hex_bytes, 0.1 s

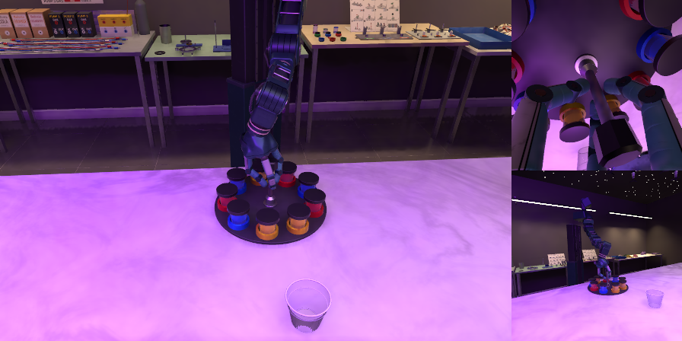R 41 585 855, 28 96 -9, 91 -30 -30, 21, tips 0 -19 152, 16 9 152, -16 9 152. Base. Camera 671, 0 54 84, 100 0 0

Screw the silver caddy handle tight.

80380380480A8C357EDC9800800800800800800800800800800800800
